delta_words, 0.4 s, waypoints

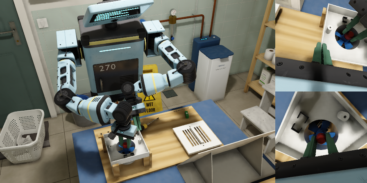R -89 886 796, 0 100 1, -93 -1 37, 26. L -26 873 888, 22 71 -67, -95 0 -31, 2. Base. Camera 988, -2 59 81, 100 3 0

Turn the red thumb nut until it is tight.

R open 14 L right 0 tipaway 0 open 18 B500500500
